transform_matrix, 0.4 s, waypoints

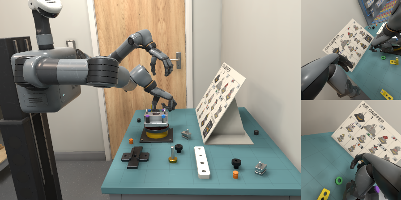R 538 76 71, 0 -1 -100, 99 14 0, 26, tips 17 17 108, 26 75 109, 6 44 75, -13 40 67. L 515 292 221, 0 0 -100, -91 43 0, 60, tips 17 -8 124, 27 -84 125, 6 -85 125, -16 -85 121. Base. Camera 595 -1046 467, -10 95 -28, 99 9 -6
right matrix: -0.137 0.991 -0.001 0.538 0.991 0.137 -0.011 0.076 -0.010 -0.003 -1.000 0.071; gripper: 0.026; thumb: 0.017 0.017 0.108; index: 0.026 0.075 0.109; middle: 0.006 0.044 0.075; ring: -0.013 0.040 0.067
left matrix: -0.425 -0.905 0.000 0.515 -0.905 0.425 -0.005 0.292 0.004 -0.002 -1.000 0.221; gripper: 0.060; thumb: 0.017 -0.008 0.124; index: 0.027 -0.084 0.125; middle: 0.006 -0.085 0.125; ring: -0.016 -0.085 0.121
base: 0.000 0.000 0.000

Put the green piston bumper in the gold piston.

right matrix: -0.243 0.970 0.002 0.540 0.970 0.243 -0.008 0.082 -0.009 0.000 -1.000 0.023; gripper: 0.022; thumb: 0.017 0.020 0.107; index: 0.026 0.071 0.108; middle: 0.006 0.043 0.074; ring: -0.013 0.040 0.065
left matrix: -0.428 -0.904 0.001 0.515 -0.904 0.428 -0.004 0.292 0.003 -0.002 -1.000 0.222; gripper: 0.059; thumb: 0.017 -0.009 0.124; index: 0.027 -0.085 0.125
